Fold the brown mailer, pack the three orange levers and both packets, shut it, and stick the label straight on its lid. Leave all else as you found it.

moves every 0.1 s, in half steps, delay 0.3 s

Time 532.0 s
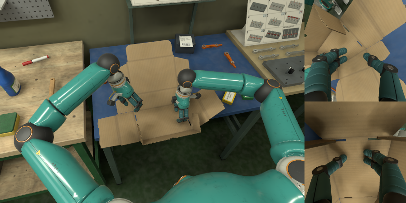C551 R535689381500600500525500403040t500471646i512528647m488528647e608633368 L477663375526596505419519555039t500529646i512472646m488473647e420624315

L447568533513554493500
L484592518513550493500
L529588515511538496500
L557564514507524498500
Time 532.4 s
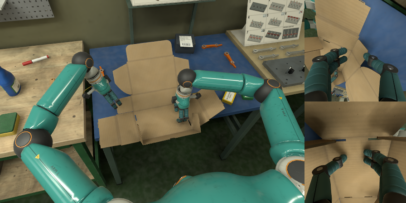C551 R534689381500600500525500403040t500471646i512528647m488528647e608633368 L458670384535594503449517584039t500529646i512472646m488473647e418629313

L546534490504512498500e501514498
Rm500502501 L516512459501502498500e473498469
L505498448497488500500
L512496449492478501500
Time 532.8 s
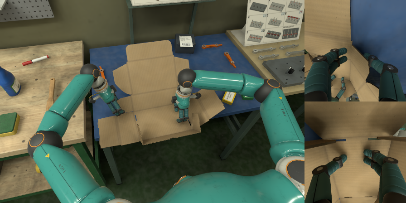C551 R535689381500600499525500403040t500471646i512528647m488528647e608633368 L465686386538592499472512595039t500529646i512472646m488473647e422639316

Ri500502502 L523482460489470501500
L530472468485464503500
L537468478485462509500
L545470484487460513500t500498499
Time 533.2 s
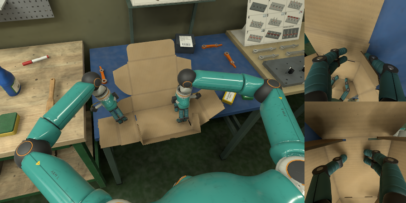C551 R534689381500600500525500403040t500471646i512528647m488528647e608633368 L469685375538593501459516590040t500530646i512472646m488473647e415637308

Rt500499500 L552476492489460514500
L554482499492460514500
Rm500501502 L556488505493460515500t500498499
Rm500501502 L557492511493460515500e540480546
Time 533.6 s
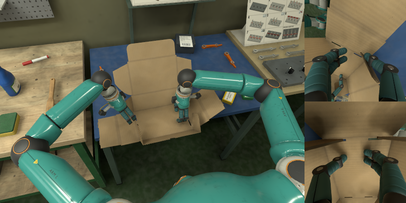C551 R534689381500600500525500403040t500471646i512528647m488528647e608633368 L478678371530596502434519572040t500530646i512472646m488473647e417633311

L557500518495460514500
Rm500501501 L553506523497460513500t500498500
L548510529499460512500
Ri500503501 L544514534499462512500
